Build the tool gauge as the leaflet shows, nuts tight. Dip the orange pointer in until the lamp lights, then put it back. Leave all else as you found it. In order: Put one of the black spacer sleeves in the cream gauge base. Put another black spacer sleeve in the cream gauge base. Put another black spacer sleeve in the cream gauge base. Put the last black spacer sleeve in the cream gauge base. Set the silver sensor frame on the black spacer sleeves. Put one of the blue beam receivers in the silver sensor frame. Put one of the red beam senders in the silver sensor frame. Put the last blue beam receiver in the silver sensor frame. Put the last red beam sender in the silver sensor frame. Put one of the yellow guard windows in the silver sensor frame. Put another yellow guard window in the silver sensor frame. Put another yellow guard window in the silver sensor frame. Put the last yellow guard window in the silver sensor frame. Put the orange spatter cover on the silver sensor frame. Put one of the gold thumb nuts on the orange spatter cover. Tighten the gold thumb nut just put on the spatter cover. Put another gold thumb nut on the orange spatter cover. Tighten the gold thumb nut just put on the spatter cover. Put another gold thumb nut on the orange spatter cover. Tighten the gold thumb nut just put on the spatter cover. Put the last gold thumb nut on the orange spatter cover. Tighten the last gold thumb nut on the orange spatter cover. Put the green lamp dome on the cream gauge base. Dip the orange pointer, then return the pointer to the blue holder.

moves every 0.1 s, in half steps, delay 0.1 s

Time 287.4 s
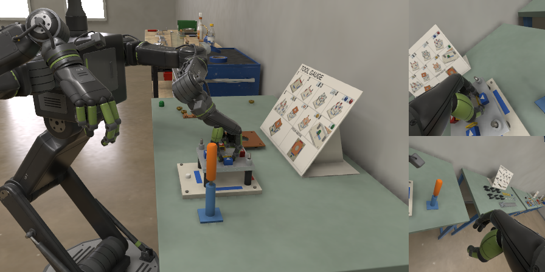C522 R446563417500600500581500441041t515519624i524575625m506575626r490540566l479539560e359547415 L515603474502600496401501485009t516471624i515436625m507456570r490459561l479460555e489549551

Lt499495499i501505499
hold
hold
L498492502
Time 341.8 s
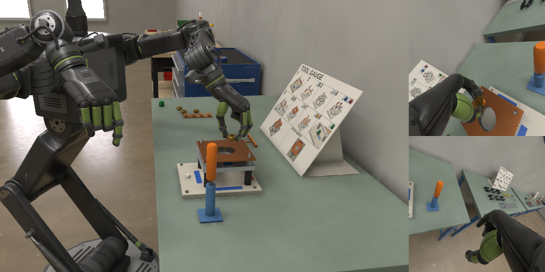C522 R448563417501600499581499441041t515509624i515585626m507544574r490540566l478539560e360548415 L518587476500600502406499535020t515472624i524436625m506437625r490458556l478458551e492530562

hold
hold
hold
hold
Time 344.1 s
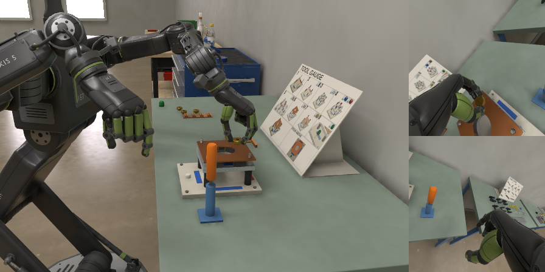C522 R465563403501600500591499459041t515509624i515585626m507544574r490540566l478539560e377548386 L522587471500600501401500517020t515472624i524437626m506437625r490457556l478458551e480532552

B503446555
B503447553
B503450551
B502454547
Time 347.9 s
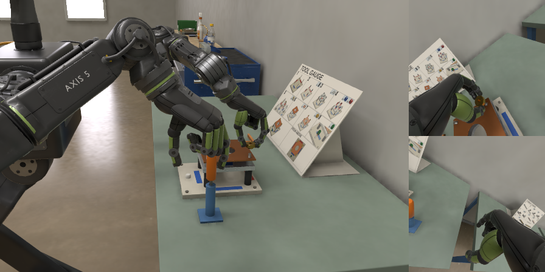C522 R497563389501600500599499489041t515509624i515585626m507544574r490540566l478539560e422548344 L530591472502600496401502486020t515472624i524437626m506437625r490457556l478458551e464534538

L498506502
L496508503
L496508501
L496508503
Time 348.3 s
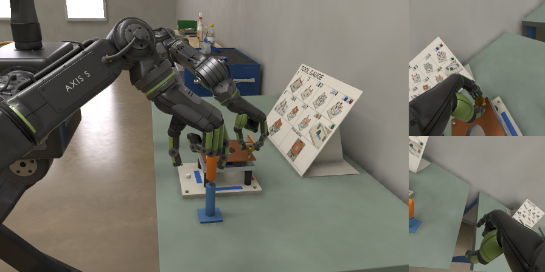C522 R497563389501600500599499489041t515509624i515585626m507544574r490540566l478539560e422548344 L530593472502600496401502486020t515472624i524437626m506437625r490457556l478458551e464535538

L498508502
L498508502
L498506500t502488497m499505499
L498508500
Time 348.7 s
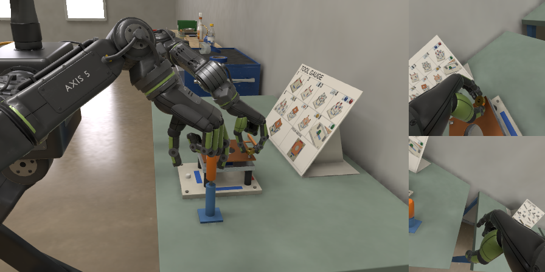C522 R497563389501600500599499489041t515509624i515585626m507544574r490540566l478539560e422548344 L530595472502600496401502486020t515472624i524437626m506437625r490457556l478458551e465536538

L498508502
L496506503
L498498502
hold
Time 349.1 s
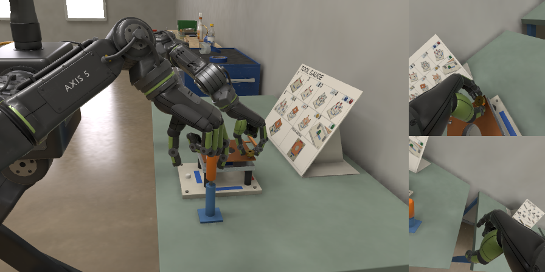C522 R497563389501600500599499489041t515509624i515585626m507544574r490540566l478539560e422548344 L530597472502600496401502486020t516472624i524437625m505438625r490457556l478458551e465537537

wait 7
Lt500494499i500503499m500502499
Lt500499500i500501500m500501500
Lt500502500i500498500m500498500
Lt500504500i500495500m500495500
L496498503t500506500i500492500m500491500r500501502l500501501
Lr500501504l501502505
Lt500501500i499497500m501496500l500501503
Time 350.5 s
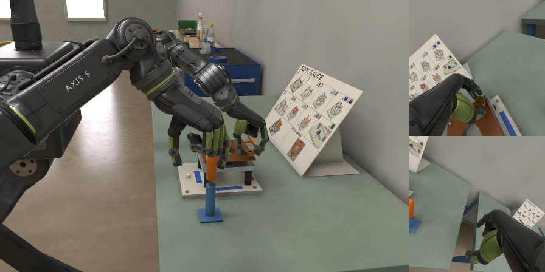C522 R497563389501600500599499489041t515509624i515585626m507544574r490540566l478539560e422548344 L530597472502600496401502486027t516476625i524434625m505435625r490457556l478458551e465537537

Lr500501506l501501505
Ll501501504
Lr500501505
L487498508502500502500r500500502l500501502
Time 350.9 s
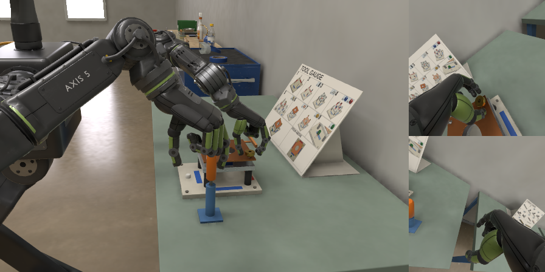C522 R497563389501600500599499489041t515509624i515585626m507544574r490540566l478539560e422548344 L530597472502600496401502486034t516478625i524429626m506429625r490459562l478460556e465537538

L468500524507500505500r500500502
L467500508509500504500l500500501
L484498458
L514498441i500509499e510528433
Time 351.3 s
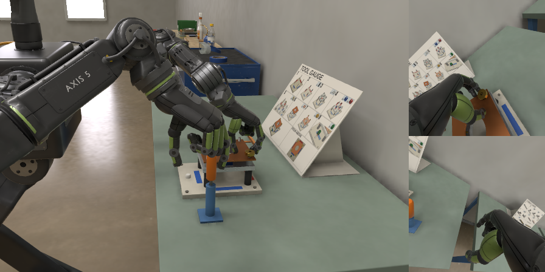C522 R497563389501600500599499489041t515509624i515585626m507544574r490540566l478539560e422548344 L527597475501600499401501486036t516478625i524424626m506429625r490459565l478461559e464536539

L544500463i500511499e509550448
L545502512i500504500m500506499e506552489
L518502566i500499500m500502500e501538549
L480500571e495520572
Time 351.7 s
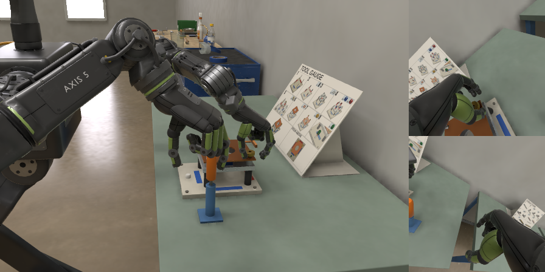C522 R496563389501600500599499489041t515509624i515585626m507544574r490540566l478539560e421548344 L533597468499600501401500486033t516478625i524431625m506429625r490459566l478461559e466544531

L449500542t494495499e494502554
L448500485m500499500
L480496435
L517496428
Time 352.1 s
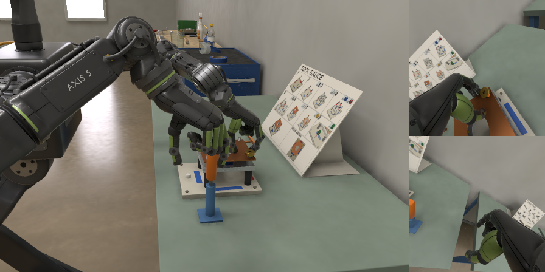C522 R497563390501600500599499489041t515509624i515585626m507544574r490540566l478539560e422548344 L527598477500600500401500486033t515478624i524429625m506430626r490459566l478461559e465546542

L547498457i501508499
L547498512m501505499
L518498566i500501500m500502499
L480498571m500501500e494492568
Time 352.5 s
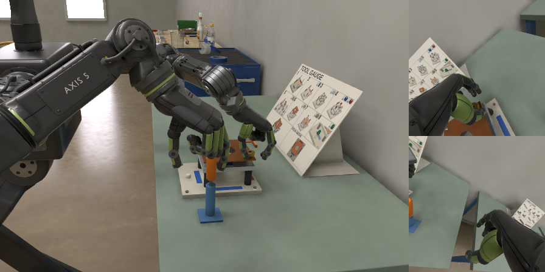C522 R497564388501600500599499489041t515509624i515585626m507544574r490540566l478539560e422548344 L534597468499600501401500486033t515478624i524430625m506429626r490459566l478461559e466547531

L451498544i500499500
L448496485t496494499
L474496436t499498500
L513494428
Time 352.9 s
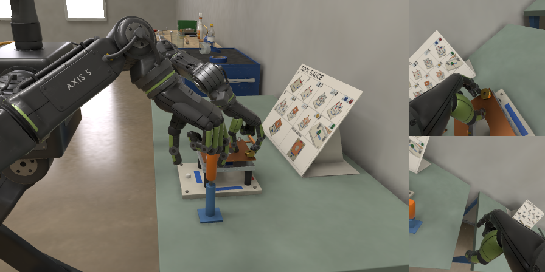C522 R497563391501600500599499489041t515509624i515585626m507544574r490540566l478539560e422548344 L527597476500600500401500486034t515478624i524428625m506429626r490459566l478461559e465546541

L545496457t501501500i500508499
L545498512
L518500566i500501500
L478500569e494496568
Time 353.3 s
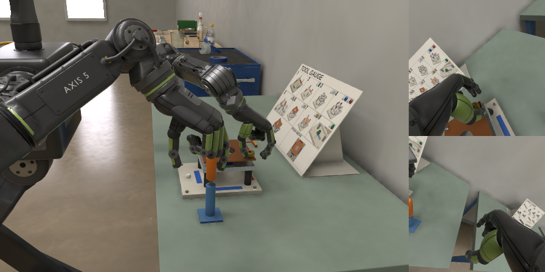C522 R497564388501600500599499489041t515509624i515585626m507544574r490540566l478539560e421548343 L534597468499600501401500486033t515478624i524430625m506429626r490459566l478461559e466547531

L449500542t493495500e492492556
L448500485t496495500e500494502
L478500435t499498500
L515498428
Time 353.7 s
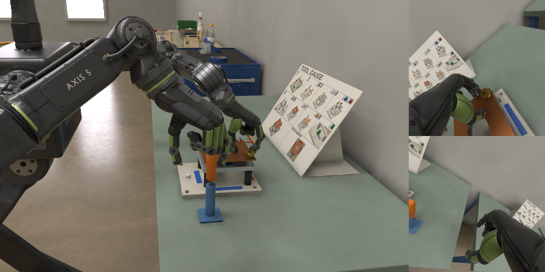C522 R497563391501600500599499489041t515509624i515585626m507544574r490540566l478539560e422547344 L527597476500600500401500486034t515478624i524428626m506429626r490459566l478461559e465546541

L545498459
L543498512
L516496564
L478496569
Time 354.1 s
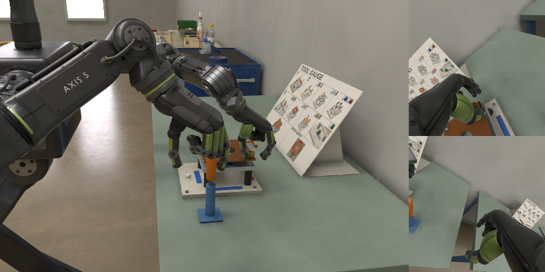C522 R497564388501600500599499489041t515509624i515585626m507544574r490540566l478539560e421547343 L534597468499600501401500486033t515477624i524429625m506429626r490459566l478461559e466547531

L447498542e494492554
L446500485t497495499e498490509
L476500435t500499500e506496446
L513500428
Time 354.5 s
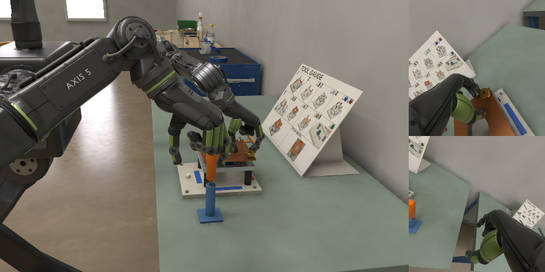C522 R497563390501600500599499489041t515509624i515585626m507544574r490540566l478539560e422547344 L527597477500600500401500486033t515478624i524429625m506429626r490459566l478461559e465546541

L545498457i500509499
L544496508
L515498562i499500500
L478500567i500499500
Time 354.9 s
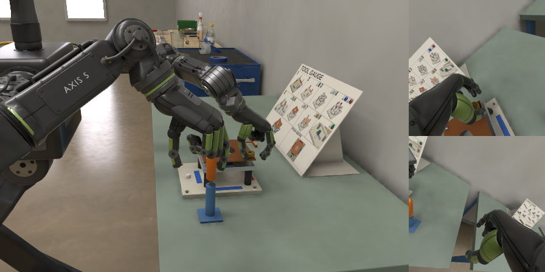C522 R497563388501600500599499489041t515509624i515585626m507544574r490540566l478539560e421548343 L533597468499600501401500486032t515477624i524430625m506429626r490459566l478461559e466547531

L450502540t494496499
L458500495e498496511
L498498468e504496467
L520498464e506500454
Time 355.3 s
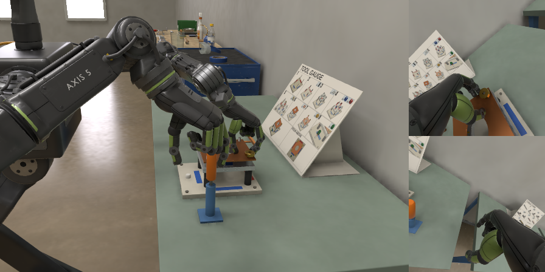C522 R497563390501600500599499489041t515509624i515585626m507544574r490540566l478539560e422548344 L527598476500600500401500486033t515477624i524428625m506429626r490459566l478461559e465547541

L512498477i500502500e503500471
hold
hold
hold
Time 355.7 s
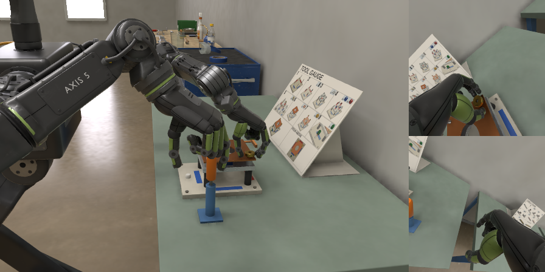C522 R497564389501600500599499489041t515509624i515585626m507544574r490540566l478539560e422548344 L530598471500600501401500486032t515477624i524429625m506429626r490459566l478461559e466547535

hold
hold
L497500496
hold
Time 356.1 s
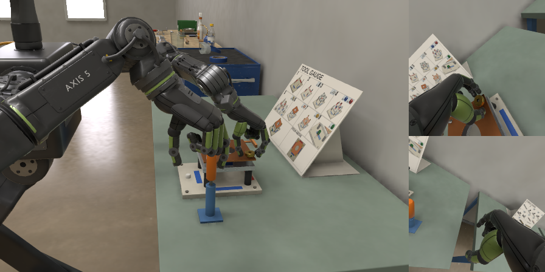C522 R497563390501600500599499489041t515509624i515585626m507544574r490540566l478539560e422548344 L530598472500600501401500486032t515477624i524429625m506429626r490459566l478461559e466547536

L498498502
hold
hold
hold
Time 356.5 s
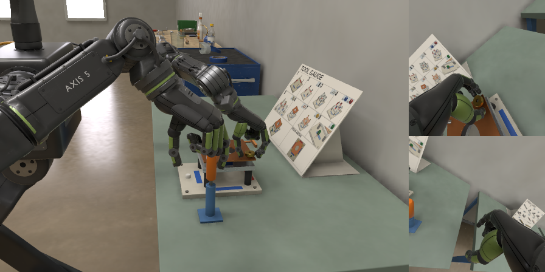C522 R497563389501600500599499489041t515509624i515585626m507544574r490540566l478539560e422548344 L530598471500600501401500486032t515477624i524429625m506429626r490459566l478461559e466547535

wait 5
L496498503
hold
hold
hold
L479494520
L463492529
L476492492500496500500
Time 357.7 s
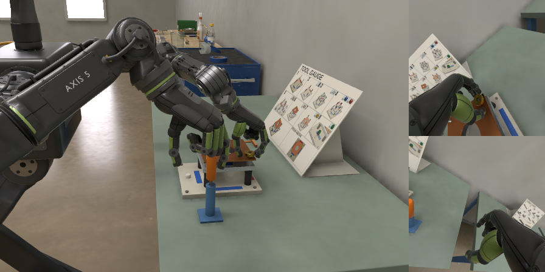C522 R497563389501600500599499489041t515509624i515585626m507544574r490540566l478539560e422548344 L528598472500600501401500486033t515477624i524428626m506429626r490459566l478461559e466547538

L500496445498494502500i499507499
L531498448498494502500i500510499
L548498485500496500500i500508499
L530496541500494500500i500501500m500503499e501496508
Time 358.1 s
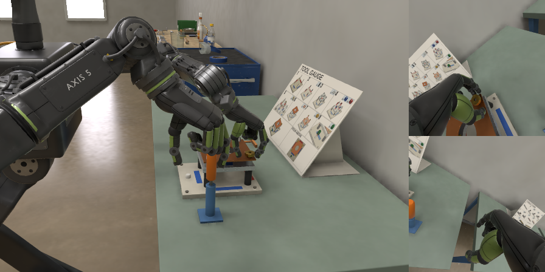C522 R497563390501600500599499489041t515509624i515585626m507544574r490540566l478539560e422548344 L530597468499600500402499482034t515477624i524429625m506427626r490459566l478461559e466547531

L495496572498492500500i500498500e498490555
L461496556500492498500
L443498512500492498500m500499500
L465496455500492500500
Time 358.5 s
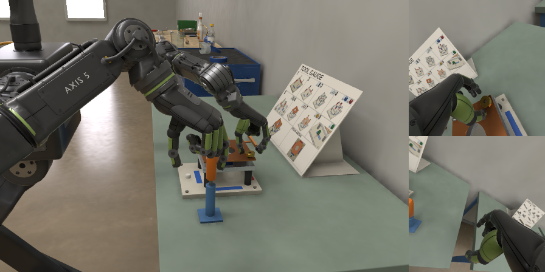C522 R497563389501600500599499489041t515509624i515585626m507544574r490540566l478539560e422548344 L530597477499600500403499477034t515479624i524430625m506430625r490459566l478461559e466546538

L505498428500492500500
L537498446500496500500
L552498493500496500500i500506499m501503499
L527498548500494500500i500501500e499498518
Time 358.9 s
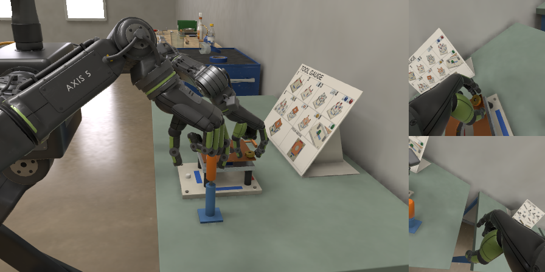C522 R497563390501600500599499489041t515509624i515585626m507544574r490540566l478539560e422548344 L529597469500600500404500471036t515477624i524427626m506425626r490459566l478461559e466547528

L487500574498492500500m500501500e498494565
L454500551500492498500e498494555
L442502506500492500500t494493499
L469500451500494502500t499498500
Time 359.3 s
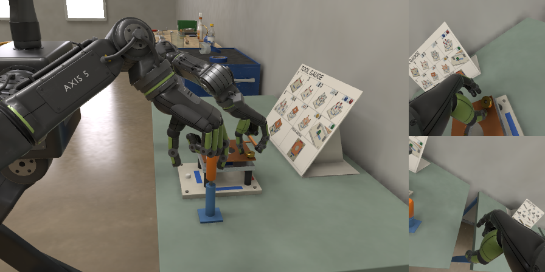C522 R496563390501600500599499489041t515509624i515585626m507544574r490540566l478539560e422547343 L530597477500600500406500466035t516479624i524429625m506429625r490459566l478461559e466546536

L511498427502494500500
L542498450500494500500
L548498497498494500500i500505499
L519498549500494500500i500501500
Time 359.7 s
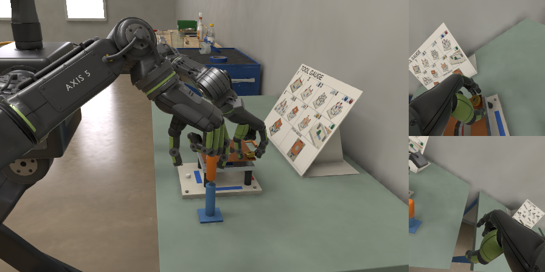C522 R497563389501600500599499489041t515509624i515585626m507544574r490540566l478539560e421547344 L531598467499600501408499461034t514477624i524428626m506427626r490459566l478461559e466547524

L479498573500494498500e501492571
L449498546500492498500
L443496498500492500500t496494499
L476496445500494502500t499498500
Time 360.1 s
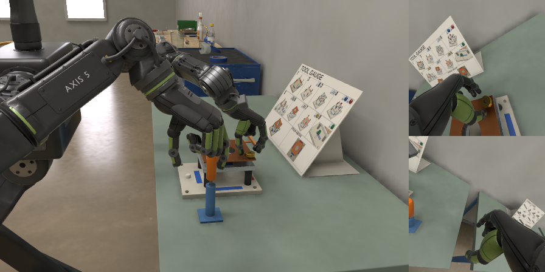C522 R497563389501600500599499489041t515509624i515585626m507544574r490540566l478539560e422548344 L531598476500600501410500457036t516480625i524429625m506429625r490459566l478461559e466546533

L519496427500492500500
L547496455500494500500
L550498505500496500500t501500500i500505499
L516498556500494500500i500501500
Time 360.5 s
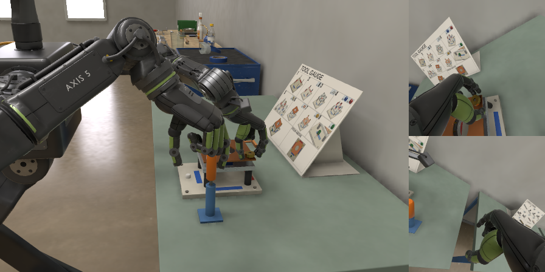C522 R497563389501600500599499489041t515509624i515585626m507544574r490540566l478539560e422548344 L531597467499600501413499451034t514477625i524428626m506427626r490459566l478461559e466547519

L473496572498494498500e505494580
L444498541500492498500t496498499e501492559
L442500492500492500500t494494499e500494502
L478504445500492502500
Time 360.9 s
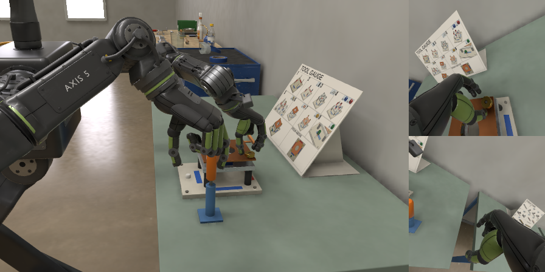C522 R497563390501600500599499489041t515509624i515585626m507544574r490540566l478539560e422547344 L529597477500600500415500447034t516479625i524429626m506429625r490459566l478461559e466546530

L526498432500492500500
L550498462500496500500
L548496505500496500500t501500500i500506499
L508496531500494498500i500501499
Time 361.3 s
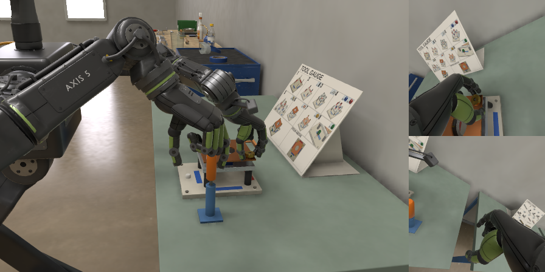C522 R497563389501600500599499489041t515509624i515585626m507544574r490540566l478539560e422548344 L531598468499600500419499442034t514477624i524428626m506427626r490459566l478461559e465547516

L466496527498494498500
L466496514i500499500
L485496505500498500500
hold
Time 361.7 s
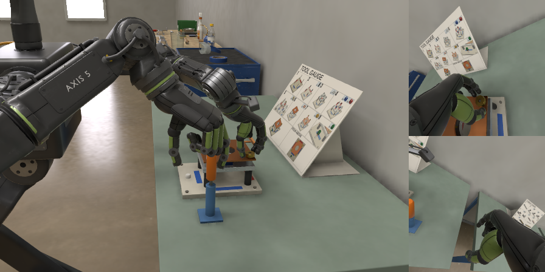C522 R497563390501600500599499489041t515509624i515585626m507544574r490540566l478539560e422548344 L530597472499600500421499439033t515477624i524430625m506429625r490459566l478461559e466547521

hold
hold
hold
hold
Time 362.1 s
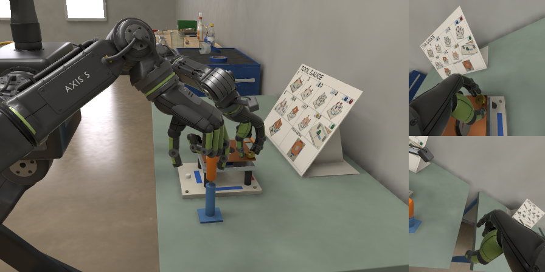C522 R497563389501600500599499489041t515509624i515585626m507544574r490540566l478539560e422548344 L529597472499600500421499438033t515477624i524429625m506429625r490459566l478461559e466547521

hold
L498498500
hold
hold
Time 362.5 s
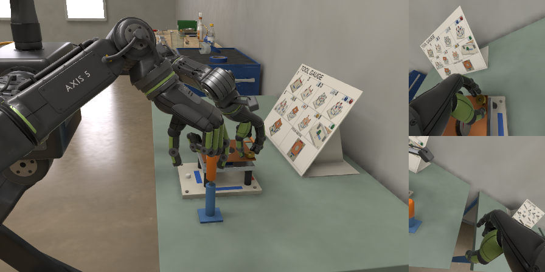C522 R497563390501600500599499489041t515509624i515585626m507544574r490540566l478539560e422548344 L529597472499600500421499438033t515477624i524429625m506429625r490459566l478461559e466547521

hold
L500500500
L502500498
hold
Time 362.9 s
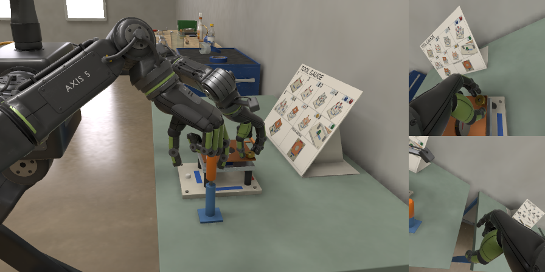C522 R497563389501600500599499489041t515509624i515585626m507544574r490540566l478539560e422548344 L530597471499600500421499438033t515477624i524429625m506429625r490459566l478461559e466547521

L498498500
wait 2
Lt500496500i500504500m500505500
hold
Lt500496500i500504500m500505500
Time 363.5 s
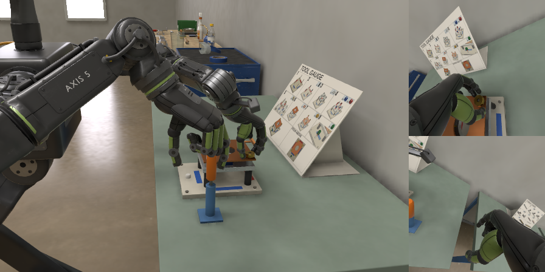C522 R497563389501600500599499489041t515509624i515585626m507544574r490540566l478539560e422548344 L530598471499600500421499438031t515476624i524430625m506430625r490459566l478461559e466547520

Lt500496500i500504500m500501500
Li500504500
Lt499496500i500502500
Lt500494498i499503499m500505498r500500499
Lt501485496i499507498m500509497r500500497l501500497
Lt502479492i498511496m499513495
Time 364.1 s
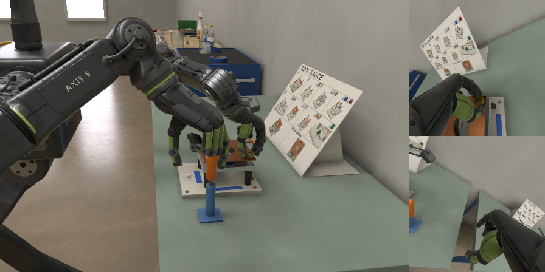C522 R497563389501600500599499489041t515509624i515585626m507544574r490540566l478539560e422548344 L530598471499600500421499438021t516471624i524434625m506434625r490459565l479461559e466547520

Lt502480493r500500497
L498496502500502500500t502479493i498511497r500500497l501500497
L498496502500508500500t501480493
L498496502500516500500i499511497r500500497
L498496502500524500500r500499497l500500498
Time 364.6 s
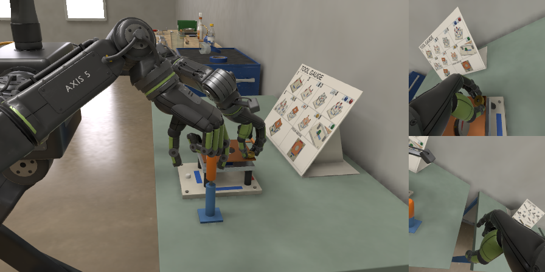C522 R497563389501600500599499489041t515509624i515585626m507544574r490540566l478539560e422548344 L530598471499600500420499440020t516470624i523435625m505435625r490459561l479461555e466547520

L496496503500530498500e502494532
L496496503500534498500
L498496502500536500500t498480493r500499498l500499498
L498496502498536500500
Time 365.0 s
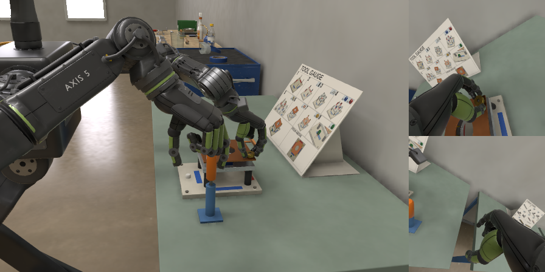C522 R497563389501600500599499489041t515509624i515585626m507544574r490540566l478539560e422547344 L530598471500600501409500459019t518470624i524436625m505436625r490459558l479461553e466546528

L498496502498534500500
L498496500500526500500t496479493r499499498l500499499
L498496500500518500500
L498496500500514500500m501508497l500499500
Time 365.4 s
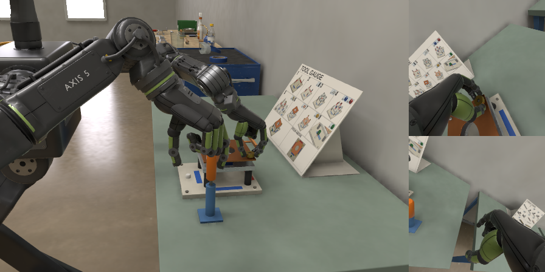C522 R497563390501600500599499489041t515509624i515585626m507544574r490540566l478539560e422547344 L530598471499600501402500481019t518470624i524436625m505437625r490458557l478460551e466547534

L500496500500512498500
L500496500498512498500
L498496500498514500500e498494511
L500496500500514500500
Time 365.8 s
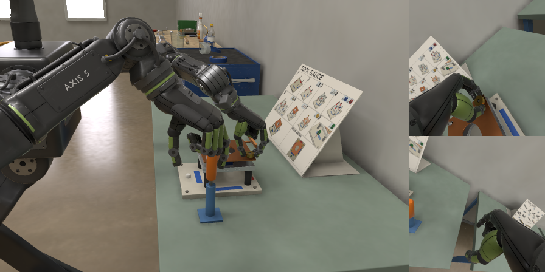C522 R497563389501600500599499489041t515509624i515585626m507544574r490540566l478539560e421547344 L530598471500600501400500491019t517470624i524436625m505437625r489457556l478459551e466548537

L500496500500512500500t496479493
L498496500500512500500
L500498500500514498500
L500498500500514498500
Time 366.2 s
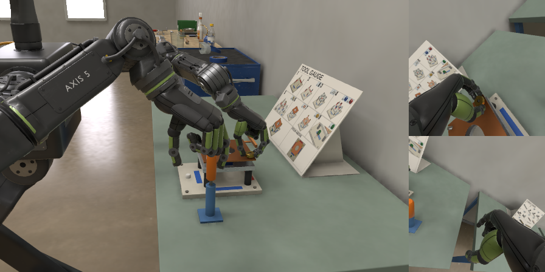C522 R497563389501600500599499489041t515509624i515585626m507544574r490540566l478539560e422548344 L530598471499600501400499499019t517471624i524436625m505437625r489457556l478459551e466547539

L498496500500512500500
L500498500500512500500t495478492
L498498500500498500500
hold
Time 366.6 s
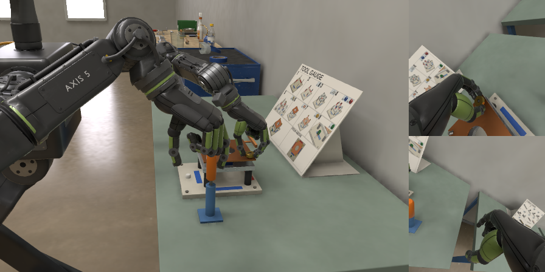C522 R497563390501600500599499489041t515509624i515585626m507544574r490540566l478539560e422548344 L530598471500600501400500508019t517471624i524437625m505437625r489457556l478459551e465547540

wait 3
Lt497482494i499507498m501506498
Lt499493498i500503499m500503499
Lt500501500i500499500m500499500
Lt500503500i500497500m500497500
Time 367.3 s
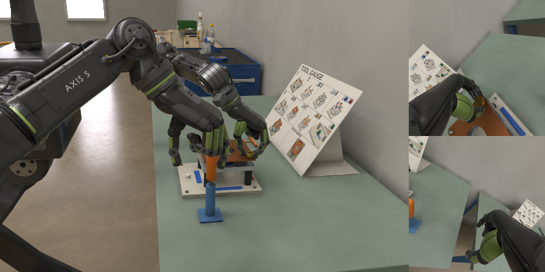C522 R497563389501600500599499489041t515509624i515585626m507544574r490540566l478539560e422548344 L530598471500600501400500506020t516471624i524436625m506436625r489457556l478459551e465547540

Lt499504500i500495500m500495500
Lt499512500i500487500m500487500r500501502l501502502
Li500489500r500502506l501502505
Lt500508500m501492500r500501505l501502505
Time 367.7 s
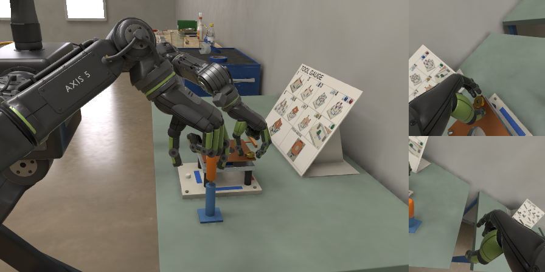C522 R497563389501600500599499489041t515509624i515585626m507544574r490540566l478539560e422548344 L530598471500600501400500507037t515479624i524427625m505427625r490458557l478460552e465547540

Lt500502500m501498500r500501503
Lr500500502l500500502
L498496502r500500502l500500502
L496476503
L495454507r500500502l501500502
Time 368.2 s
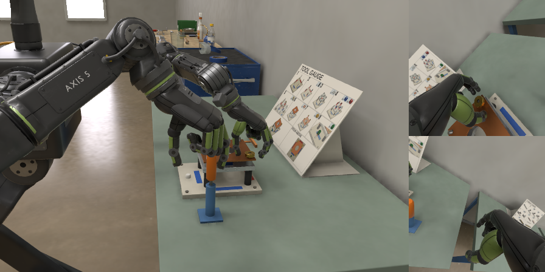C522 R497563389501600500599499489041t515509624i515585626m507544574r490540566l478539560e422548344 L530598471500600501400500507046t515484624i524423625m506422625r490459562l478461557e465547540

L488452537500496500500r500500502
L481464575500490500500l500500502
L475478598500488500500r500500502l500500501e478482579
L470490605500488500500r500501501
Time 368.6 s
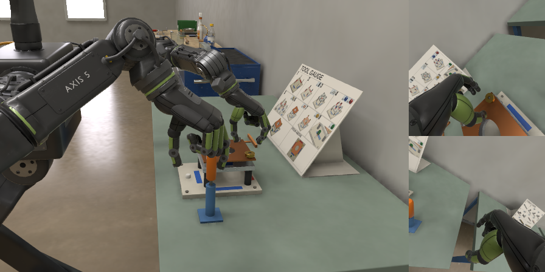C522 R497563389501600500599499489041t515509624i515585626m507544574r490540566l478539560e422548344 L529590476500600501400500504046t515484624i524423625m506422625r490459564l479461559e464543547

L468498605500486500500
L472504605500486500500
L474508604500488502500
L477508606500488502500e452502574
